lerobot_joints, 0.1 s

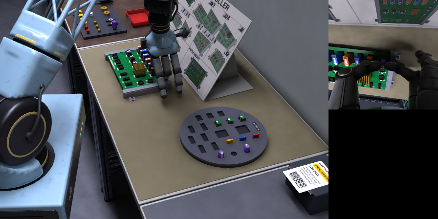R joints -53 46 13 101 -13 32 142, 371 619 49, -1 6 -100, 34 -94 -7, 9, tips 0 -18 158, 30 94 176, 0 15 159, -30 108 170. Torso joints 580. Camera 346 -684 919, 2 79 -62, 100 -3 0
{"j1.pos": -52.8, "j2.pos": 45.7, "j3.pos": 12.9, "j4.pos": 100.8, "j5.pos": -12.9, "j6.pos": 31.9, "j7.pos": 142.3, "grip.pos": 6, "thumb_x.pos": 0.0, "thumb_y.pos": -17.9, "thumb_z.pos": 157.8, "index_x.pos": 30.3, "index_y.pos": 94.0, "index_z.pos": 176.3, "middle_x.pos": 0.0, "middle_y.pos": 14.8, "middle_z.pos": 159.4, "ring_x.pos": -30.3, "ring_y.pos": 108.0, "ring_z.pos": 170.3, "t1.pos": 579.6}

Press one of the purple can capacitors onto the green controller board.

{"j1.pos": -52.8, "j2.pos": 45.4, "j3.pos": 13.0, "j4.pos": 100.8, "j5.pos": -12.8, "j6.pos": 32.2, "j7.pos": 142.2, "grip.pos": 8, "thumb_x.pos": 0.0, "thumb_y.pos": -19.4, "thumb_z.pos": 157.8, "index_x.pos": 30.3, "index_y.pos": 94.1, "index_z.pos": 176.3, "middle_x.pos": 0.0, "middle_y.pos": 15.5, "middle_z.pos": 159.4, "ring_x.pos": -30.3, "ring_y.pos": 108.2, "ring_z.pos": 170.4, "t1.pos": 579.7}
